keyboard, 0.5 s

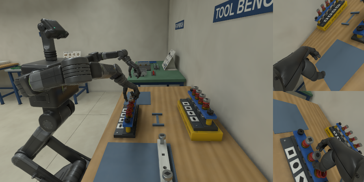R -50 381 888, 0 100 -1, 87 1 50, 44, tips 15 17 124, 24 77 125, 7 76 125, -10 40 66, -21 39 60. L -32 338 1278, 0 100 0, -93 0 37, 50, tips 15 -14 124, 24 -80 125, 6 -80 125, -10 -40 66, -21 -39 60. Base. Camera 1359, -1 35 94, 100 4 0

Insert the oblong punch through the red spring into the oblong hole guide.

R> d35 r26 s71 q3 z2 thumb 0 -1 0 L> x1
